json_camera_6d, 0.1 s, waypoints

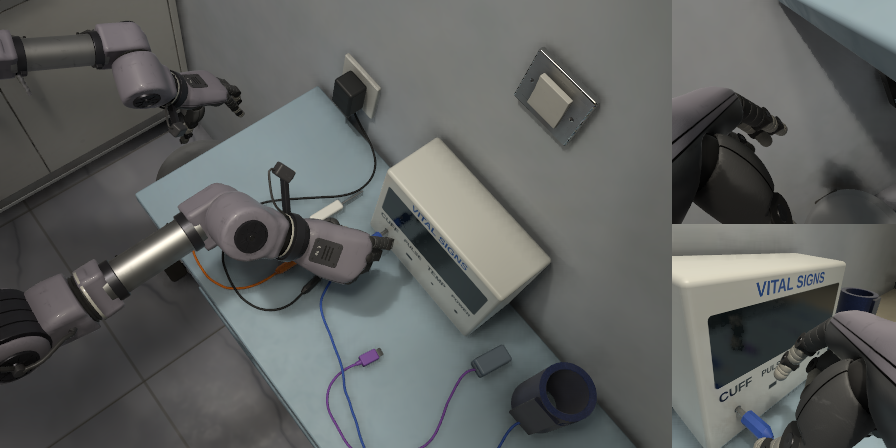R 41 22 1025, 33 -2 94, 89 35 -30, 33, tips 14 13 124, 23 80 126, 5 43 74, -11 40 66, -27 38 59. L -234 -190 1296, -9 41 91, -79 53 -32, 96, tips 15 12 123, 26 -105 124, 5 -106 125, -16 -106 122, -40 -102 103. Camera 1855, 9 -41 -91
{"right": {"position": [0.041, 0.022, 1.025], "rotation": [0.328, -0.935, -0.136, 0.886, 0.354, -0.301], "gripper": 0.033, "thumb": [0.014, 0.013, 0.124], "index": [0.023, 0.080, 0.126], "middle": [0.005, 0.043, 0.074], "ring": [-0.011, 0.040, 0.066], "little": [-0.027, 0.038, 0.059]}, "left": {"position": [-0.234, -0.190, 1.296], "rotation": [0.612, 0.742, -0.274, -0.786, 0.532, -0.315], "gripper": 0.096, "thumb": [0.015, 0.012, 0.123], "index": [0.026, -0.105, 0.124], "middle": [0.005, -0.106, 0.125], "ring": [-0.016, -0.106, 0.122], "little": [-0.040, -0.102, 0.103]}}

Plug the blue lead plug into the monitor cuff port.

{"right": {"position": [0.036, 0.024, 1.022], "rotation": [0.198, -0.979, -0.057, 0.938, 0.206, -0.279], "gripper": 0.033, "thumb": [0.014, 0.014, 0.124], "index": [0.023, 0.079, 0.126], "middle": [0.005, 0.043, 0.074], "ring": [-0.011, 0.040, 0.066], "little": [-0.027, 0.038, 0.059]}, "left": {"position": [-0.235, -0.190, 1.296], "rotation": [0.612, 0.742, -0.273, -0.786, 0.532, -0.315], "gripper": 0.096, "thumb": [0.015, 0.012, 0.123], "index": [0.026, -0.105, 0.124], "middle": [0.005, -0.106, 0.125], "ring": [-0.016, -0.106, 0.122], "little": [-0.040, -0.102, 0.103]}}
